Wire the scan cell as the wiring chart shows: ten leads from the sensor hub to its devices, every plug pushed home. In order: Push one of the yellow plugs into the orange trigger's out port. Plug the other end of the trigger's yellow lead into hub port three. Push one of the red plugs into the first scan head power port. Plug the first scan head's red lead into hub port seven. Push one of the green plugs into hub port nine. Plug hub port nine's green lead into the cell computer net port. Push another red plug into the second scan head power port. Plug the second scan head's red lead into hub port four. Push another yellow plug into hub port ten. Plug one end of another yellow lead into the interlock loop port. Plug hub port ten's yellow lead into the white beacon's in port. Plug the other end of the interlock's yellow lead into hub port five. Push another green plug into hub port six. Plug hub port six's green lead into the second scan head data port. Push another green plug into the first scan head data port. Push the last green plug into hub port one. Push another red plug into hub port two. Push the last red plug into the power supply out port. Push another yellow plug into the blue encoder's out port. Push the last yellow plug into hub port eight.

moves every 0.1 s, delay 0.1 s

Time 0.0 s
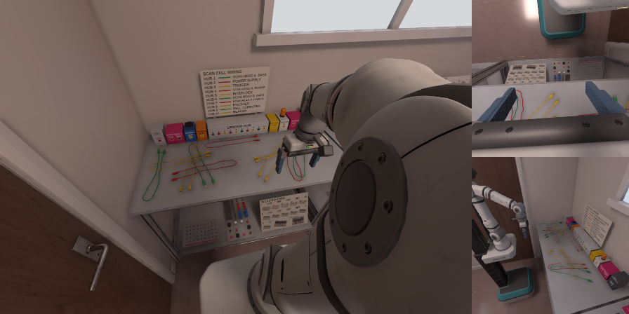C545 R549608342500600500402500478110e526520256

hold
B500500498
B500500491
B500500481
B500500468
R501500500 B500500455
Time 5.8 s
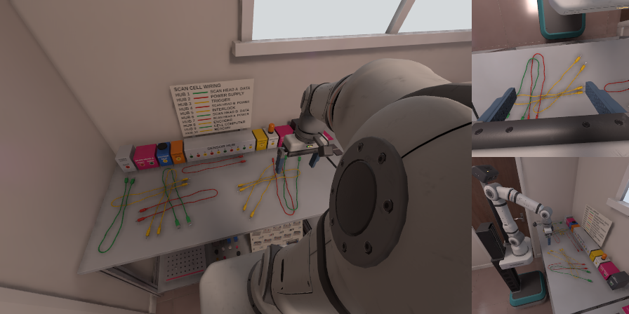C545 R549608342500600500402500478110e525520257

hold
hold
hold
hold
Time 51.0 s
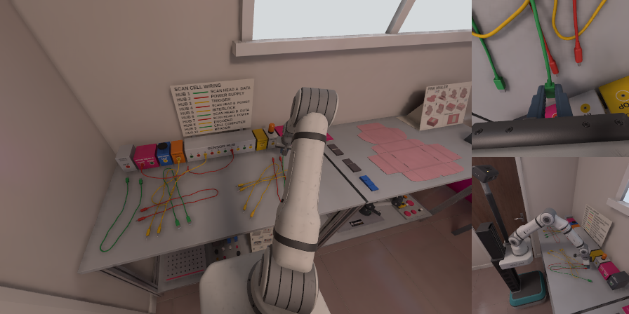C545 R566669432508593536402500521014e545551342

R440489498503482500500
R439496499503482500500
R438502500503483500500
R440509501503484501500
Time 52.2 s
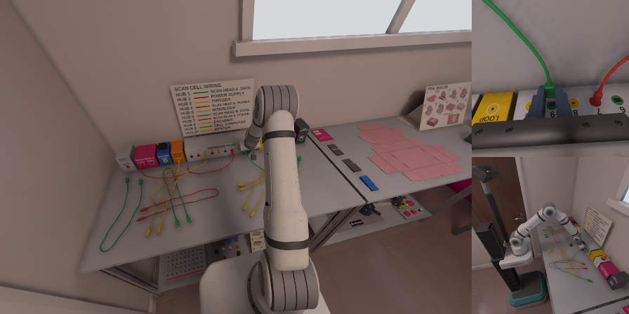C545 R517676434490590542403500477014e525554346

R500499504
R499499507
R499499508
R498499508
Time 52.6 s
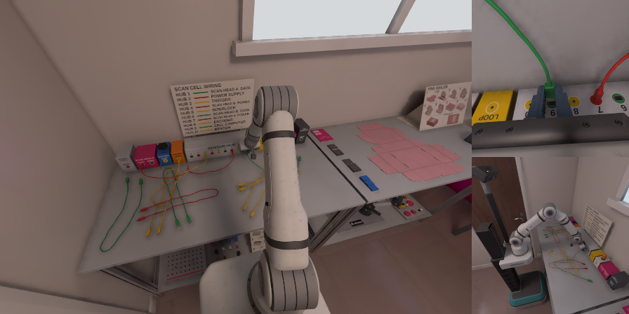C545 R516676435490590542403500477014e525555347

R498499507
R498500508
R498500508
R498499510
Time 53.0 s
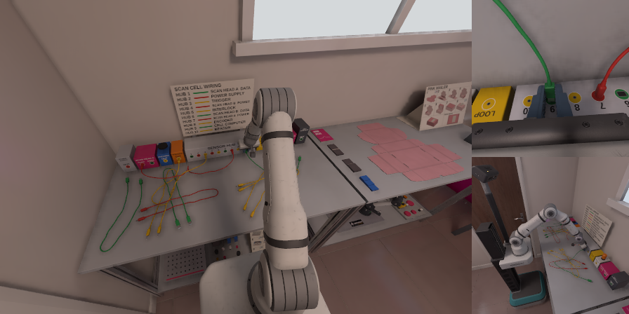C545 R515676439490590542403500477014e525557349

R497499512
R497499512
R497500512
R499500507
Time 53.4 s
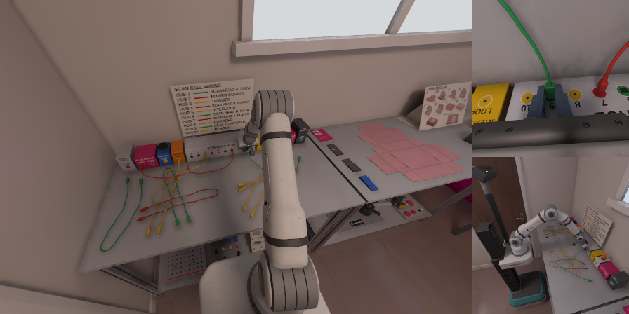C545 R515676441490591541403500477014e524559350

R500500503
R501500499
R501500498
hold
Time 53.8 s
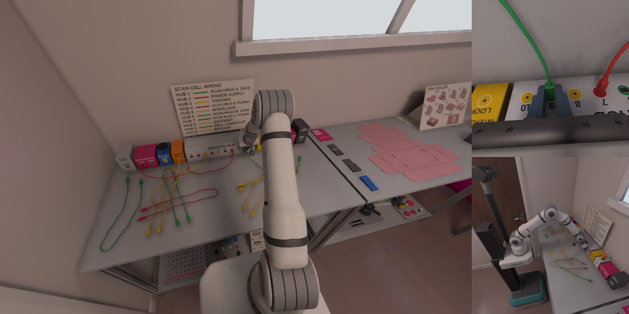C545 R515676441490590542403500477014e525558349

hold
R501499498500500500514
hold
hold
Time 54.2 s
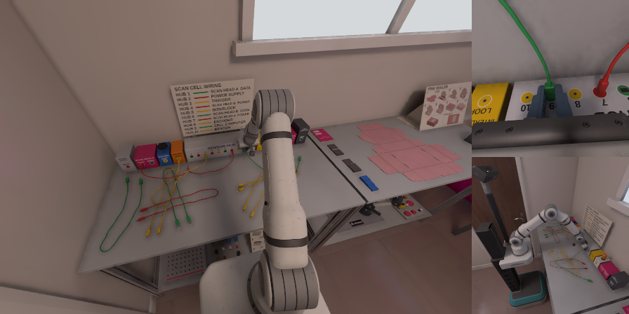C545 R515676440490590543403500477014e525558349

hold
hold
hold
R502495499
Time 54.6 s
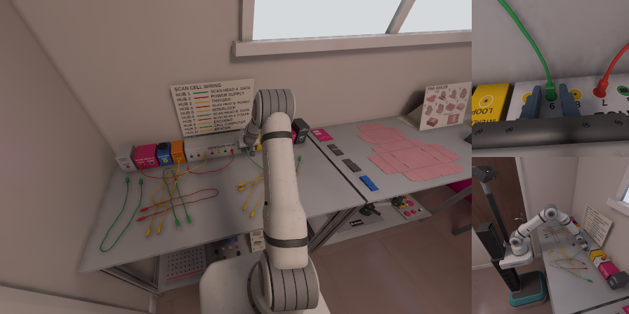C545 R515676440490590543403500477028e525558349

R505485497
R518476495500502500500
R537471492501505500500
R553474491502507500500
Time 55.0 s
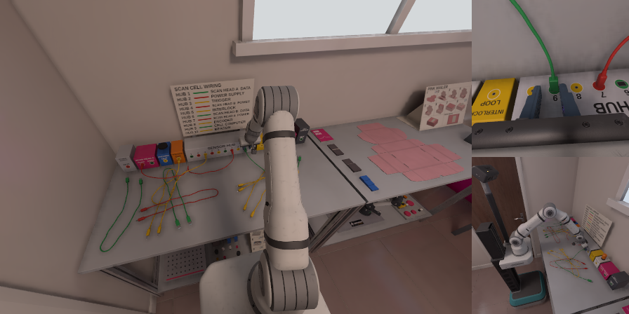C545 R521669439491590543402500479028e529551344

R560482490503508500500
R562490492503509500500
R563495492503510500500
R564498492503510500500
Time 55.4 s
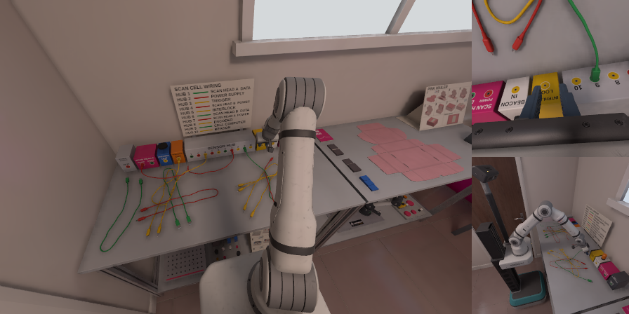C545 R547662435496588548400500492028e540547339

R564501493503509500500
R563505493503509500500
R564508493503510500500
R561511494503510500500
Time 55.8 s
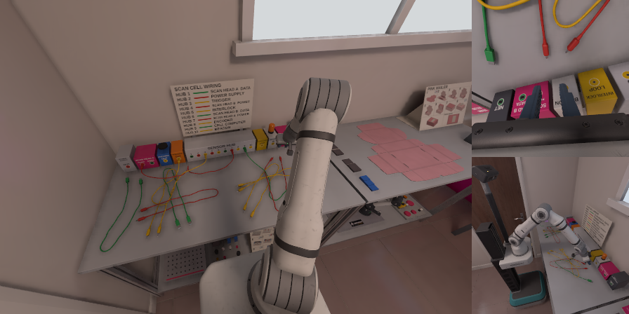C545 R574663432503586552400500506028e553549337

R557514494503509499500
R544516495502507499500
R526515497501504499500
R511510499
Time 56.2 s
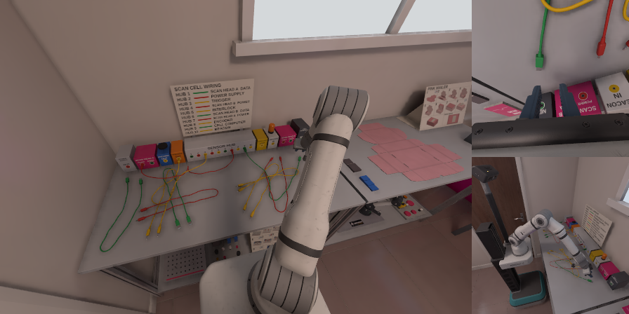C545 R596669429510584554402500518028e562554339

R503504500
hold
hold
hold
